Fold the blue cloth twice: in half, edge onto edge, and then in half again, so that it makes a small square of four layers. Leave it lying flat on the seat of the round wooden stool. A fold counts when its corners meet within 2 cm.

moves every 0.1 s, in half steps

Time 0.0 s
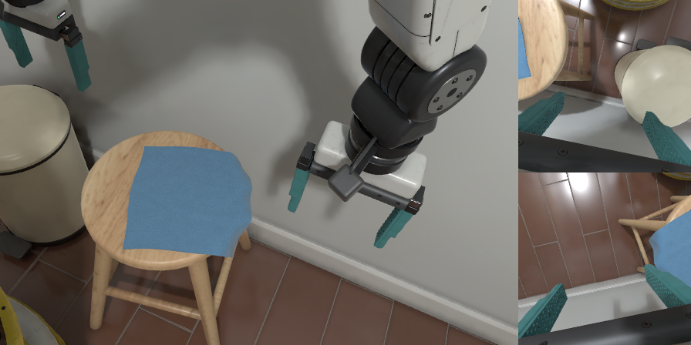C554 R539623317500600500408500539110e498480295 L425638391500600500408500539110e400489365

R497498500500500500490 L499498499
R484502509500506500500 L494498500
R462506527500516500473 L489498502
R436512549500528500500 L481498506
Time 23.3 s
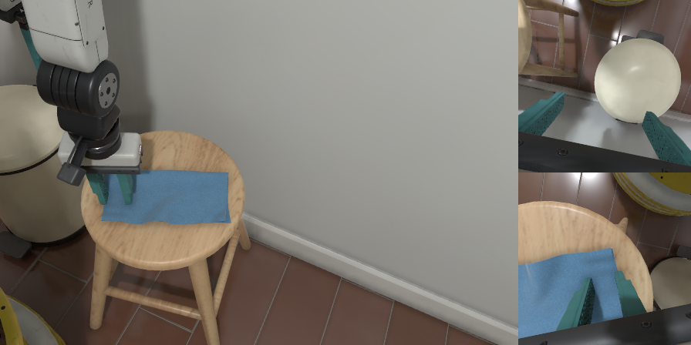C554 R455666347501600500400501495030e452510348 L406637399500600500408500539110e387487373

hold
R499504499500500500492
hold
R499502499
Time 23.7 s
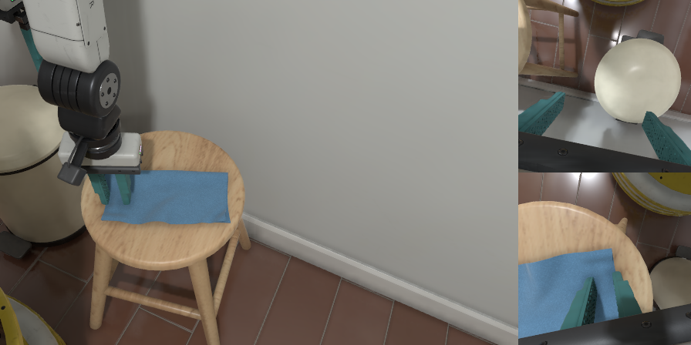C554 R455666347500600500400500495023e453510348 L406637399500600500408500539110e387487373

R500502500501500499492
hold
R500502500500500500493
hold
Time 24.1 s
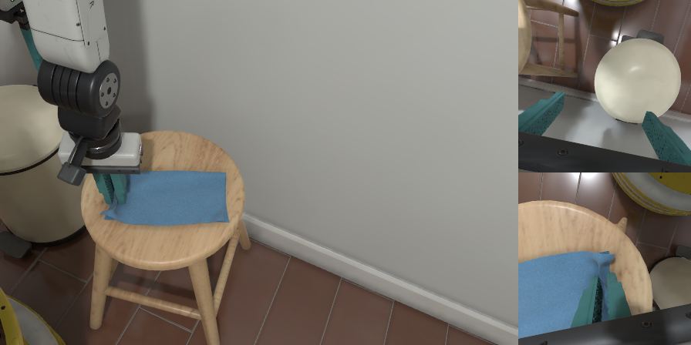C554 R455666347500600500400500495010e453510348 L406637399500600500408500539110e387487373

R500502497499500499496
hold
R499502499501500499497
hold
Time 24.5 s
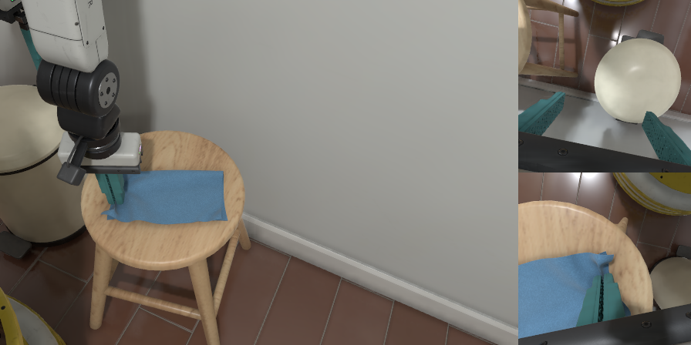C554 R455666347501600500400501495002e452510348 L406637399500600500408500539110e387487373

hold
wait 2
R501486499499500501500
R506468497
R517454501
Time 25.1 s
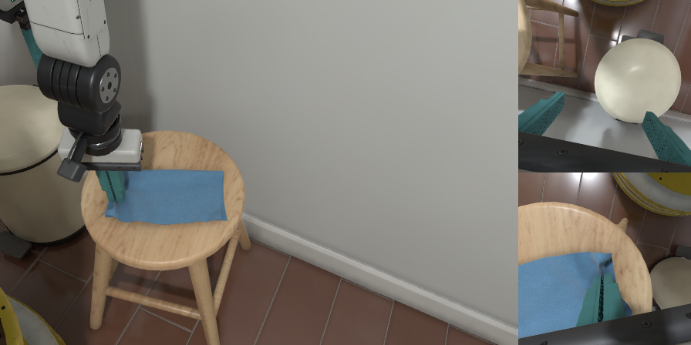C554 R456663347500600500400500495002e453507348 L406637399500600500408500539110e387487373

R523450501
R517468501
R506488497
hold
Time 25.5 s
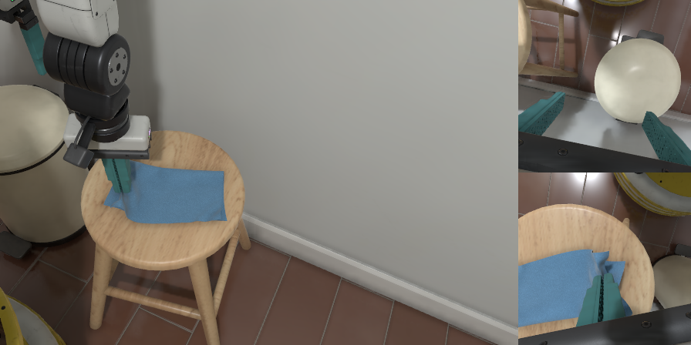C554 R459656347500600500400500495002e456500346 L406637399500600500408500539110e387487373

hold
hold
R485514498
R470530498
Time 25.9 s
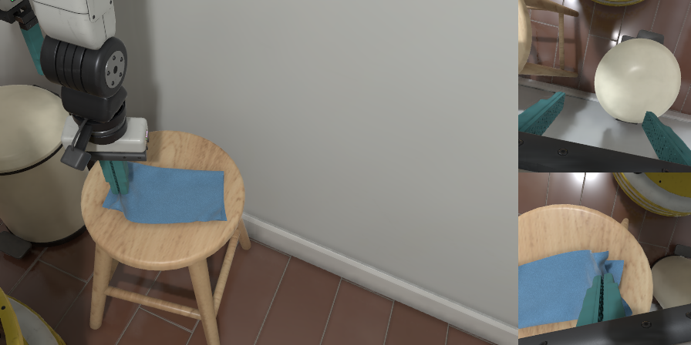C554 R457658347500600500400500495002e455501346 L406637399500600500408500539110e387487373

R473538498
R483536497500500500528
R490522498
hold
